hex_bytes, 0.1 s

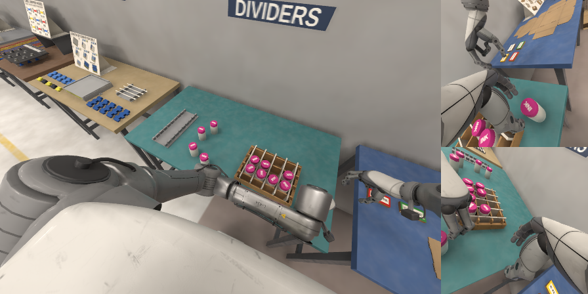R 516 562 201, 0 100 0, -26 0 96, 55, tips 13 15 134, 26 86 136, 7 87 135, -11 43 71. L 352 609 141, -1 100 0, -94 -1 -35, 56, tips 13 -14 134, 26 -87 135, 7 -87 136, -11 -43 71. Base. Camera 734, 0 80 59, 100 0 0

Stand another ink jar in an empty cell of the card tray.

80080080080080080077380080080080080080080080080080080080083B7FC80580080080074C800800800800800800800800800800800800800800800
